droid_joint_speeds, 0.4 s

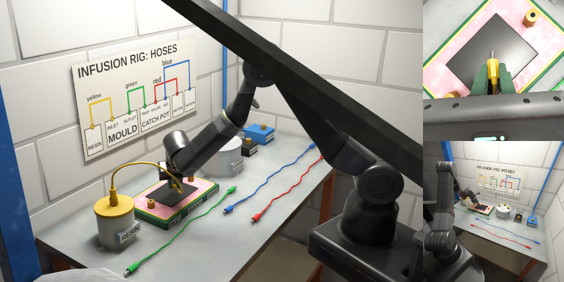R joints -44 53 83 -46 40 -79, 598 316 81, 46 -19 -87, -38 -93 0, 17. Torso joints 483. Base. Camera -464 939 782, 74 -54 -40, -60 -80 -1

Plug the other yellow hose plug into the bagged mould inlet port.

[0.11, 0.05, -0.66, 1.30, 0.65, -0.97, 1.00, 0.000, 0.000, 0.000, 0.000]
